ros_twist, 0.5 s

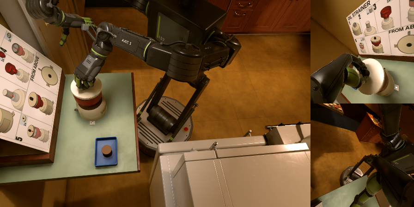R 364 -306 231, -1 0 -100, -100 -2 1, 96, tips 15 -32 110, 21 125 111, 4 126 112, -12 126 109, -30 121 87. L 486 -101 201, 9 -3 -100, -100 -3 -9, 13, tips 15 -30 124, 26 -62 126, 7 -56 125, -10 -43 56, -22 -42 51. Base. Camera 716 389 879, -44 -30 -85, -66 74 8

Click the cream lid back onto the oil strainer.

right_twist: {linear: {x: 0.000, y: 0.000, z: 0.000}, angular: {x: 0.00, y: 0.00, z: 0.00}}
right_gripper: {position: 0.096}
right_thumb: {thumb_x: 0.000, thumb_y: 0.000, thumb_z: 0.000}
right_index: {index_x: 0.000, index_y: 0.000, index_z: 0.000}
right_middle: {middle_x: 0.000, middle_y: 0.000, middle_z: 0.000}
right_ring: {ring_x: 0.000, ring_y: 0.000, ring_z: 0.000}
right_little: {little_x: 0.000, little_y: 0.000, little_z: 0.000}
left_twist: {linear: {x: 0.011, y: 0.001, z: -0.017}, angular: {x: 0.00, y: 0.10, z: 0.00}}
left_gripper: {position: 0.000}
left_thumb: {thumb_x: 0.000, thumb_y: 0.000, thumb_z: 0.000}
left_index: {index_x: 0.000, index_y: 0.000, index_z: 0.000}
left_middle: {middle_x: 0.000, middle_y: 0.000, middle_z: 0.000}
left_ring: {ring_x: 0.000, ring_y: 0.000, ring_z: 0.000}
left_little: {little_x: 0.000, little_y: 0.000, little_z: 0.000}
cmd_vel: {linear: {x: 0.000, y: 0.000}, angular: {z: 0.000}}
